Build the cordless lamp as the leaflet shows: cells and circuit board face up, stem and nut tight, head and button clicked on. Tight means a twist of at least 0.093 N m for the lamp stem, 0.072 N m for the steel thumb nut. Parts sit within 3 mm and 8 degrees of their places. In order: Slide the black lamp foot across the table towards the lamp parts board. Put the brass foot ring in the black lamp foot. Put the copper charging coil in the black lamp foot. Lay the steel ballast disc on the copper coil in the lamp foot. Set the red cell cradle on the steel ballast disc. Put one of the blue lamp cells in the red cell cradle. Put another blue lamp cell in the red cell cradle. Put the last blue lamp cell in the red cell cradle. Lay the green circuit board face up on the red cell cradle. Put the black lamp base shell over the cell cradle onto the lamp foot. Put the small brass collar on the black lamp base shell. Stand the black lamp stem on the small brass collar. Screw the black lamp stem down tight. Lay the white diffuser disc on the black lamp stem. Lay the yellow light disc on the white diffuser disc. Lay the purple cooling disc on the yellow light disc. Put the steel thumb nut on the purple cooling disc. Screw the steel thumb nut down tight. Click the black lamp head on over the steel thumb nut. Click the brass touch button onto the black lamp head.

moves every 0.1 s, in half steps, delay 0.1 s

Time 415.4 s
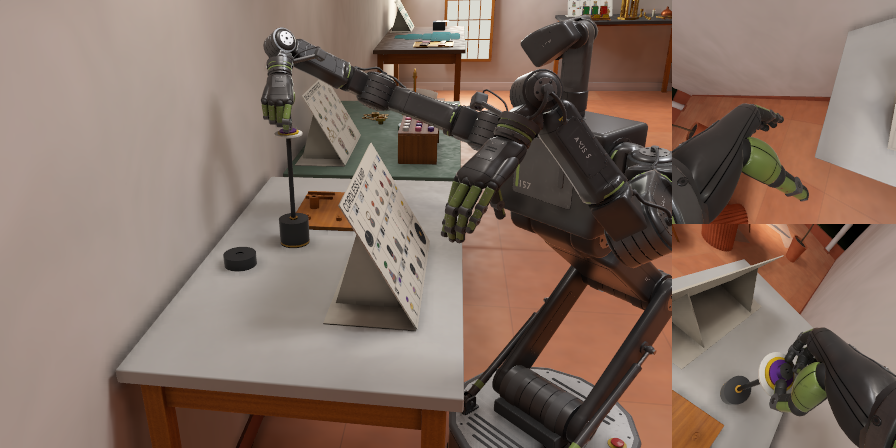C524 R464608631501600499501499400015t517526606i518568608m507544574r491540565l479539560e522595677 L551609486500600500582500558096t515512623i521394624m504394625r487393622l472396602e620618488

Rt500501500i500495500
R502498499500500500500t500501500i500497500
R502498499t500503500i500500499
Rt500502499i501497498
Rt501509496i502489495m500500498r500500498l500500498
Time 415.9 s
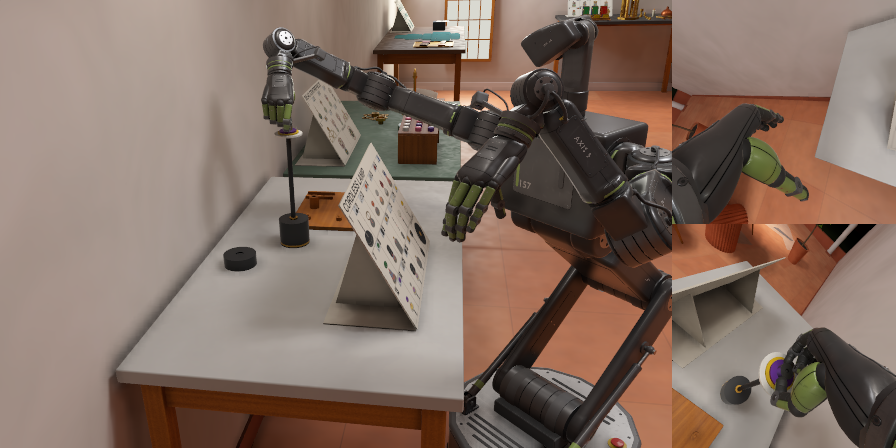C524 R464608631501600499501499400010t517529606i518564608m507544574r491540566l479539560e522595677 L551609486500600500582500558096t515512623i521394624m504394625r487393622l472396602e620618488

Rt502516492i504482491m500500497r500500497l501500497
Rt502517492i504482490m500500497
Ri504482491m500500497r500500497l501501497
Rt501515493i503484492m500500497r499500497
Rt501512494i503486493m500500497l500500498
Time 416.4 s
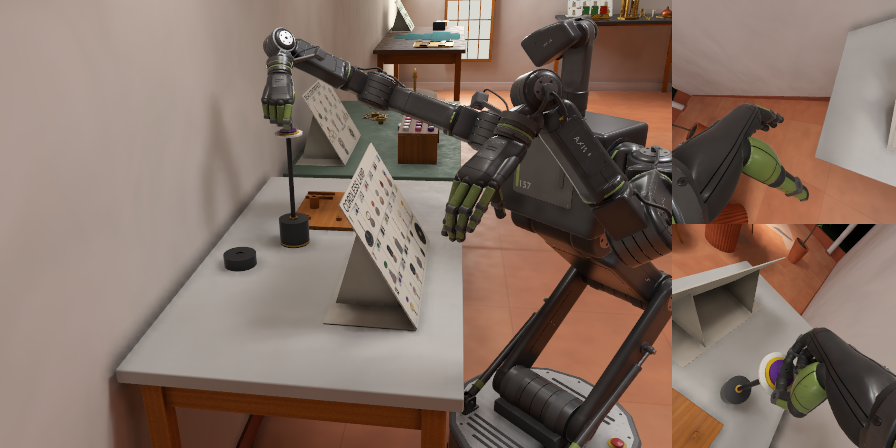C524 R464608631500600499501499400009t518530606i518563608m507544570r491540562l479540556e522595677 L551609486500600500582500558096t515512623i521394624m504394625r487393622l472396602e620618488

Rt500509495i502489494m500500497r500500497l500500498
R503498500500504500500t500506497i502492496m500500497l500500498
R503500500500522500500t499504498i501493497m500500497r500501497l500501498
R504502502501546502500i501494498m500500497l500501498
R504504505501572502500t500503498
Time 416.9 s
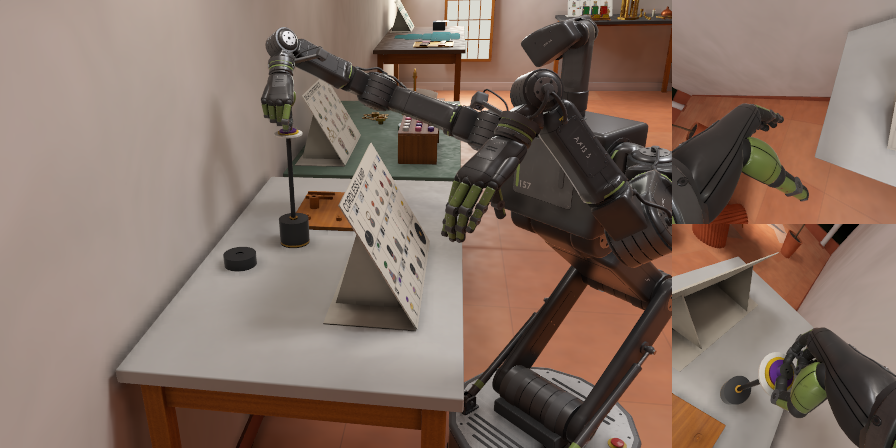C524 R464608631500600500490500401009t518530606i518563608m507544565r490541558l479540553e523595679 L551609486500600500582500558096t515512623i521394624m504394625r487393622l472396602e620618488

R504504505500590500500i501495498m500501498r500501499l500501499
R504504505499598498500t500502499m500501499r500502499e528510550
R503504503500600500500t500503499i501494498
R504504502500600500500t500504498i501493497
R504504502500600500500t500505498i501491497
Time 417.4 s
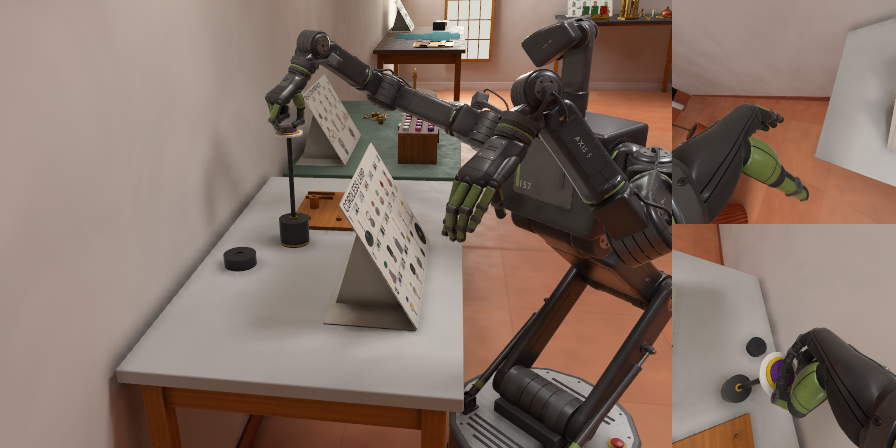C524 R465608631500600500420500441009t518530606i518563608m507545563r490543556l478542551e529599692 L551609486500600500582500558096t515512623i521394624m504394625r487393622l472396602e619618488

R504504502500600500500
R506504501502598499500t500506498e489468468
R506504501502586499500
R504504502502568499500t500505498i501493497
R503500500502542499500t500502499i501497499
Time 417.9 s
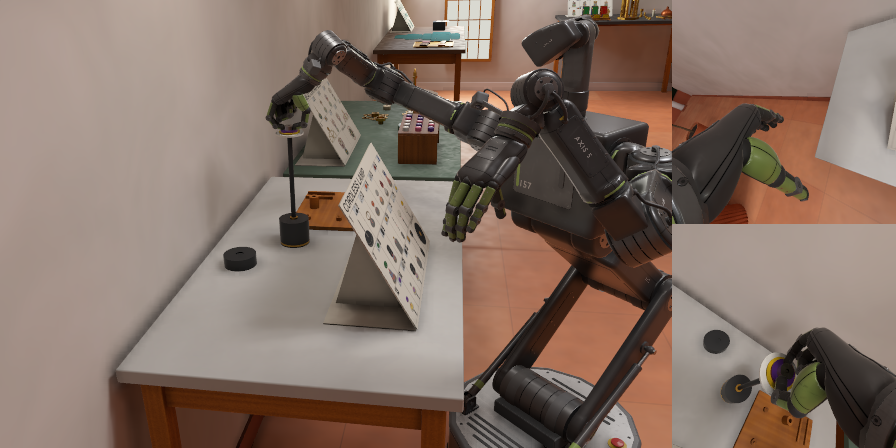C524 R465608631499600499402500520009t518530606i518563608m507545563r490543556l478542551e528593687 L551609486500600500582500558096t515512623i521394624m504394625r487393622l472396602e620618488

R503496500t500499500i500501500
R503496500502468499500t500497500i500503500
R503494500500422500500t499494501i499505500
R501496502500400500500t499492501i499508499m500499505r500499504l500499503e518530547
R501498502498396501500t499495500i499507499m500498507
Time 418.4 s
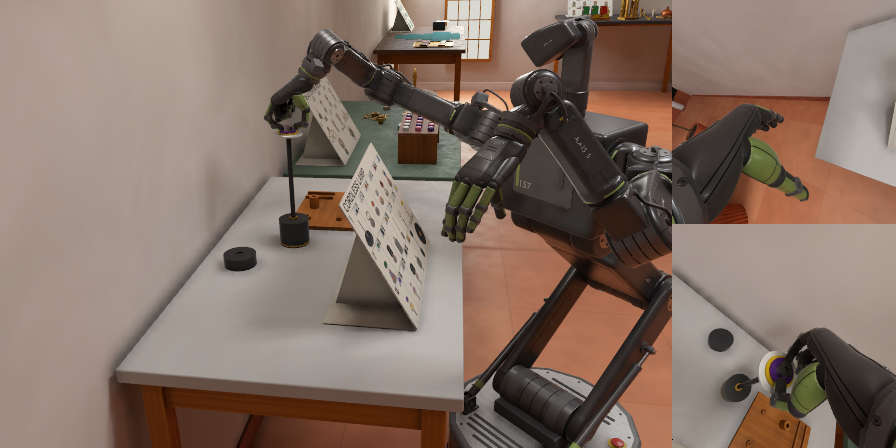C524 R465608631501600500400501497016t518526607i517568608m507545563r490543556l478542552e527594687 L551609486500600500582500558096t515512623i521394624m504394625r487393622l472396602e620618488

R502498499498396501500i499504500m500498508r500497504
R499498498498396501500i500500501m500500506r500499505l501498503
R499496498498396501500r500499505l501498503
R500496497498396501500m499501502l500500502e481490464
R503496497498394501500l500500502
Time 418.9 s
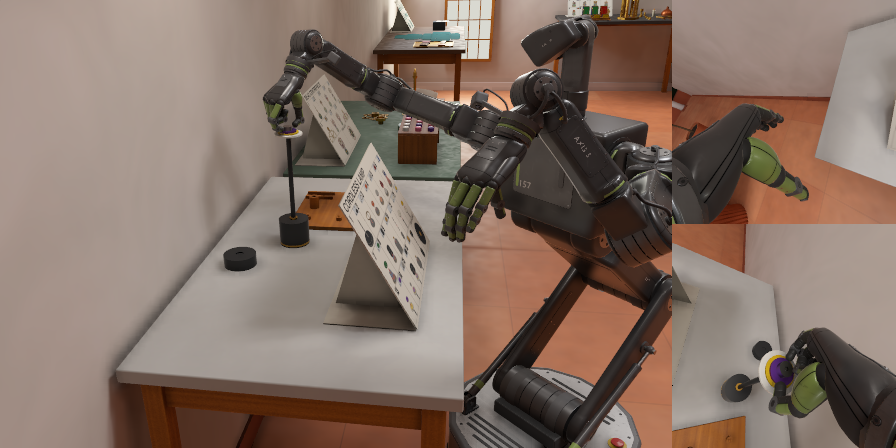C524 R464608631501600500445501416021t517522606i517572608m507544573r490540564l479539557e528599690 L551609486500600500582500558096t515512623i521394624m504394625r487393622l472396602e620618488

R503496497498400501500t500505500i500495500m500500501r500500502l500500503
R503498497498434501500
R503498497500474500500i501494500
Ri501494500
R504498502501500502500t500501500
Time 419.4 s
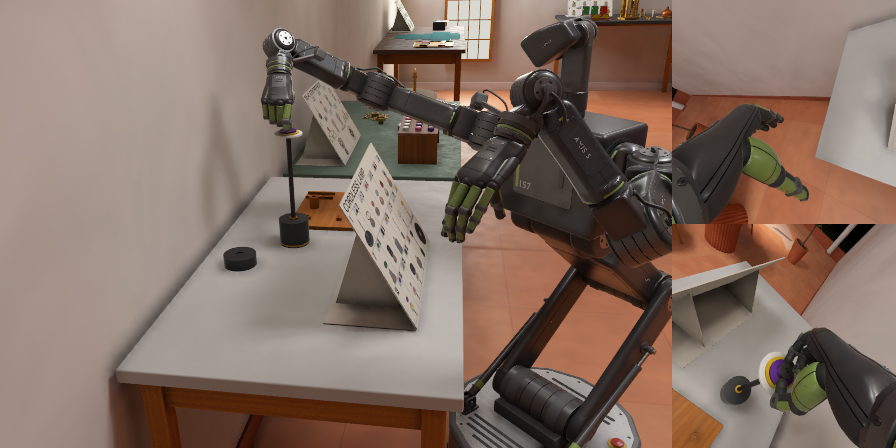C524 R464608631501600499501499400013t517527606i517566608m506544574r490540566l478539560e522595677 L551609486500600500582500558096t515512623i521394624m504394625r487393622l472396602e620618488

R503498500t501502500i500499499
Rt501503500
Rt500502500i500499499
Rt500505498i501491497m500500499r500500498l501500499
Rt500509495i502487494m500500497r500500497l501500497
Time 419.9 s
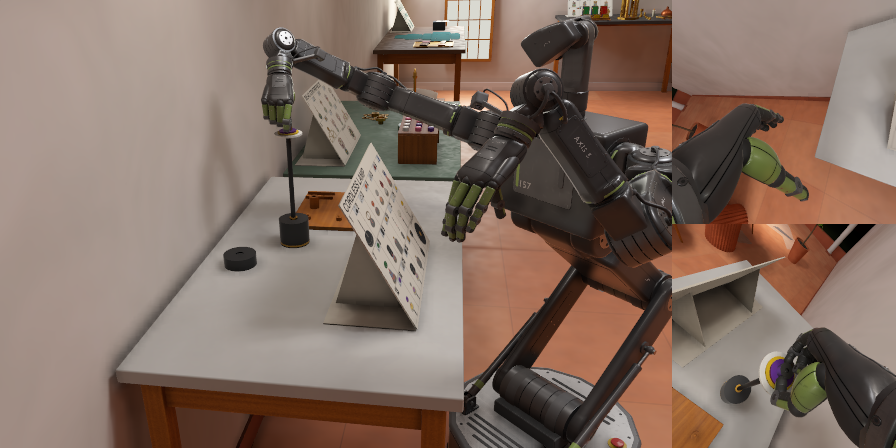C524 R464608631500600500501500400010t518529607i518565608m507544574r490540566l478539560e522595677 L551609486500600500582500558096t515512623i521394624m504394625r487393622l472396602e620618488

R503496500500504500500t501509496i502489495
R503498500500522500500t501509496i502490496m500500497r500500497l501500497
R504502502500546500500t501508497i502491497m500500497r500500497l501500497
R504502505500572500500m500500497e528516565
R504504505500590500500i501490496m500500497r500500497l500500498
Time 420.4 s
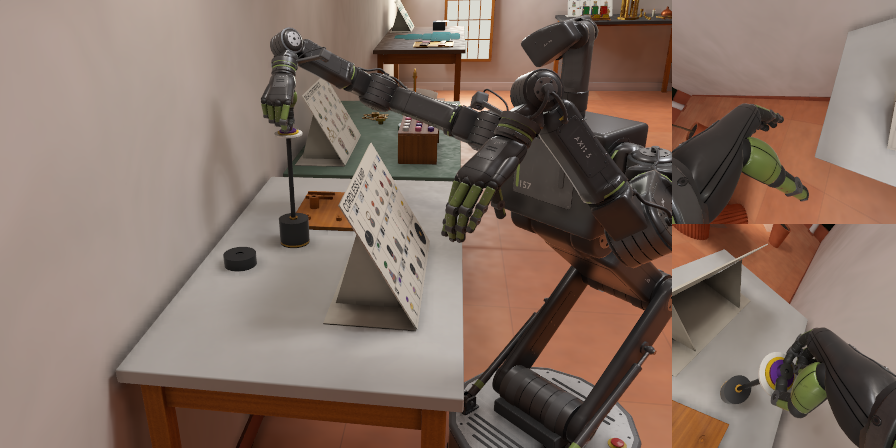C524 R464608631500600500470500405009t517529606i519563608m507544569r491540561l480539555e525597685 L551609486500600500582500558096t515512623i521394624m504394625r487393622l472396602e620618488

R505504503500598500500t501508496m500500497r500500497l500500498
R504504502500598500500t501509496m500500497l500500498
R504504502500598500500i502489495m500500497r499501498l500501498
R504504502500600500500m500500497r499501498e503484497
R504504502502600499500m500501498
